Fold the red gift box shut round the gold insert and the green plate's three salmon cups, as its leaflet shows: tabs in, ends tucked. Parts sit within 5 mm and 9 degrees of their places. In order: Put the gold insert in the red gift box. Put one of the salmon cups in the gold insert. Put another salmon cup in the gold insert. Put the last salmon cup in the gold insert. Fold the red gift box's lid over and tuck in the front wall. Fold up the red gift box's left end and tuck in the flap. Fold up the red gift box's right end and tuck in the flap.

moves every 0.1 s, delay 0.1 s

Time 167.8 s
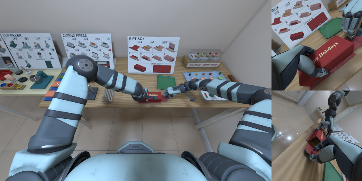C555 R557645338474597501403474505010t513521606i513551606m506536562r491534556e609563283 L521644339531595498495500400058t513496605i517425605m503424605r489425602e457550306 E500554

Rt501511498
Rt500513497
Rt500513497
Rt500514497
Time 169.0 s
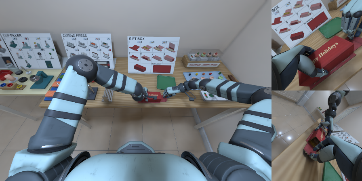C555 R556644338474597501404474505005t512526605i513551606m506536562r491534556e609563283 L521644339531595498495500400058t512495604i517425605m503424605r489424602e457550306 E500554

R494501498500499504500
R494501498501499505500t501514496
R493502499501499506500t502515496
R493503499500500506500
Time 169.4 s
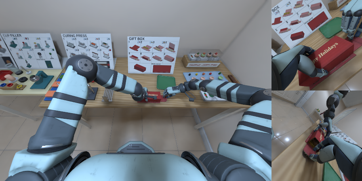C555 R556644338469595502405469505008t512524605i513551606m506536562r491534556e610565283 L521644340531595499496500400058t511495604i517425605m502424605r489424602e457550306 E500554

R493504499500500506500t502517495
R492505498500499505500t502519495
R492505498500499504500t502520494
R491505499t502521494
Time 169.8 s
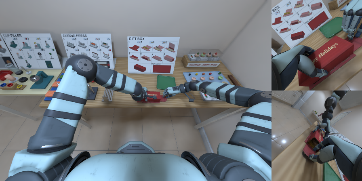C555 R555645338464593502407464505010t512521606i513551606m506536562r491534556e610568283 L520644340530595499496500400058t511495604i517425605m502424605r489424602e457550306 E500554

Rt502523493
Rt503525492
Rt503526492
Rt503527491 Lt506457489
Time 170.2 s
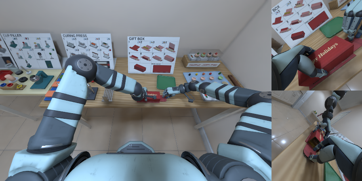C555 R555645338464593502407464506011t512521606i513551606m506536562r491534556e610568283 L520644340530595499496500400058t510495604i516425605m502424605r489424602e457550306 E500554

Rt503528490
R493502498t503529490
R496501498t503530489
R498500498t504531488
R500500498t504530488
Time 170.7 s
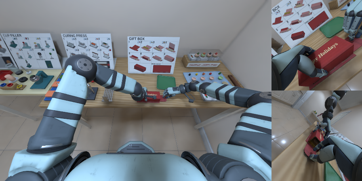C555 R556645338464593502407464506005t512526605i513551606m506536562r491534556e610568282 L520644340530595499496500400058t511495604i516425605m502424605r489424602e457550306 E500554

R500500498t504527488
R497499497
R496497498t501504499
R497494499t498485507i500498499
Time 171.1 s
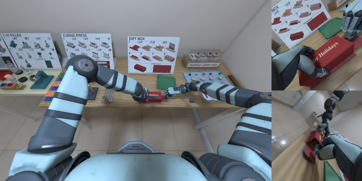C555 R556645337463593502407463505000t515547597i513554606m506536562r491534556e611568282 L522644339531595498495500400058t513495605i517425605m503424605r489424602e457550305 E500554

R497495499t498481507
R497496499t498484505
R497497499
Rt500496501
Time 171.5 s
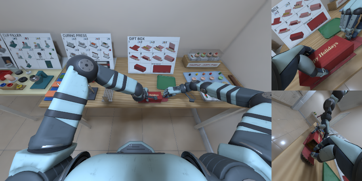C555 R555643338462593502407462505002t512529604i513551605m506536562r491534556e611567281 L522644339531595498495500400058t514495605i517425605m503424605r489425602e458550305 E500554

R498499499
hold
hold
R502493499500500493500
R506486499499500486500e496478501
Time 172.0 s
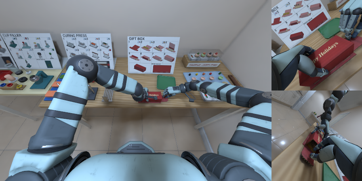C555 R555643338463593502407463505004t513528604i513551605m506536562r491534556e611567282 L522644339531595498495500400058t514495605i517425605m503424605r489425602e457550305 E500554

R509480499499500483500 Lt501457488
R511481498499500484500
R508488498500500490500
R503495499
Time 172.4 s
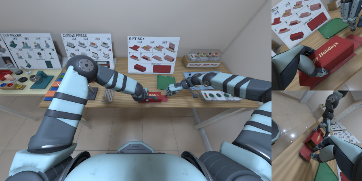C555 R560636337486599501401485505004t513528604i513551605m506536562r491534556e609555281 L522644339531595498495500400058t513495604i518424605m503424605r489424602e458550306 E500554

hold
hold
hold
hold
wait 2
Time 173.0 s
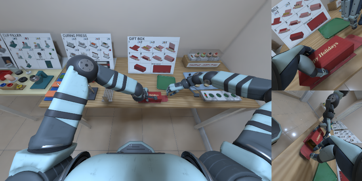C555 R560636337486599501401486505004t513528604i513551605m506536562r491534556e609555281 L522644339531595498495500400058t513495604i518424605m503424605r489424602e458550305 E500554

hold
Rt500486500i504486494m499498504r500498494
Rt500472500i504484494m499502508
Rt501471501i502485493m499504510
Rt501479500i500490493m499505510
Rt500485498m500506509r500500499
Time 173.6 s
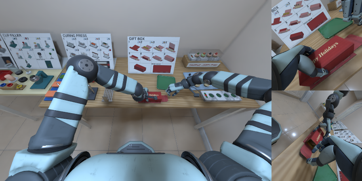C555 R560636337486599501401486505024t513500606i516535598m505538572r491532550e609555281 L522644339531595498495500400058t513495604i518424605m503424605r489424602e458550305 E500554

Ri500496495m500507509
Ri499497495m499508509
Ri500497495m499507508
Ri500497495m500505506 Lt500458489
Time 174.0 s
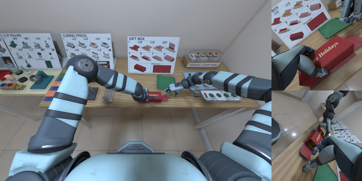C555 R560636337486599501401486505035t513490603i516529591m504547583r491532549e609555281 L522644339531595498495500400058t513495604i518424605m503424605r489424602e458550305 E500554

Ri500498495m500503505
Ri500498495m500502505
Ri500499495m500502505
R499500498500502500500i500499495m500502505
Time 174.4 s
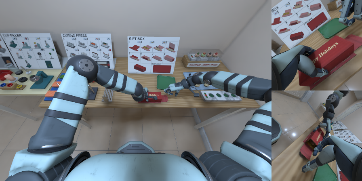C555 R560636337486599501401486505036t513490603i516526585m504551591r491532549e609555281 L522644339531595498495500400058t513495604i518424605m503424605r489424602e458550305 E500554

R500500496499514499500i499499495m500502505
R501500494498527498500i499499495m500503504
R501500492498533497500i500500495m500503504
R501500493498534497500i500500495m500503504
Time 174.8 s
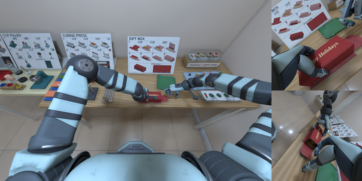C555 R561636336488599502406488531037t513490603i516524578m504554597r491532549e615556272 L522644339531595498495500400058t512495604i518425605m503424605r489424602e458550305 E500554

R500500493497534498500i500500496m500503504
R500501494498535498500i500501495m500503504
R501501494498535497500i500501496m500504504
R502501493498534497500i500501496m500504504
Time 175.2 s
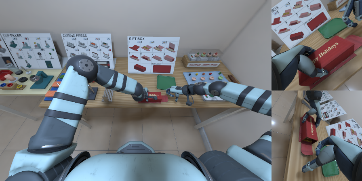C555 R561637334493600503432493573039t513490603i516525571m504558602r491532549e619558265 L522644339531595498495500400058t512495604i518425605m503424605r489424602e457550306 E500554

R501501493498534497500i500501495e497498505
R501502493498535496500
R500505494498535495500i500501496
R499507495498532494500i501502496
